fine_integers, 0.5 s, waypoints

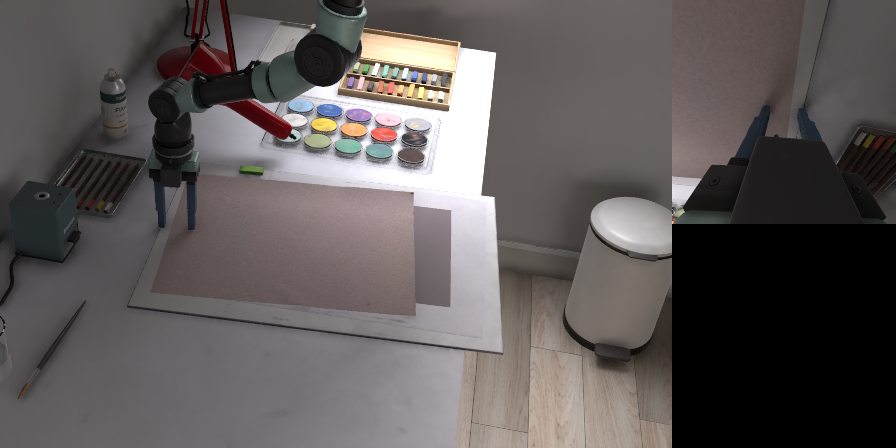R 235 -248 17, -1 1 -100, 79 -61 -1, 40. Camera 860 1009 1044, -50 -64 -59, -82 57 8
23538,-24835,1659,-28081,-13813,86,4039

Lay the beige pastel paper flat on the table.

22456,-24031,1278,-28120,-13832,50,872
